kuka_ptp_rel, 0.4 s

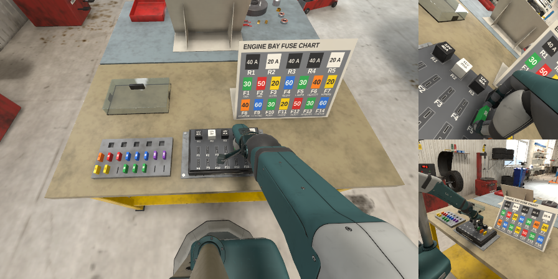R joints -90 9 123 11 0, 47 494 78, 0 0 -100, 0 100 0, 13, tips 15 27 124, 15 65 126, 7 45 63. Torso joints 480. Base. Head 88 62. Camera -58 237 613, 2 47 -88, 100 -4 0

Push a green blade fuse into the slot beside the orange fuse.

PTP_REL {A1 0.02, A2 1.42, A3 0.73, A4 -2.12, A5 -0.02}
GRIP(0.0)
SET_thumb({thumb_x 0.3, thumb_y 1.6, thumb_z -0.7})
SET_index({index_x 0.5, index_y -1.7, index_z -1.1})
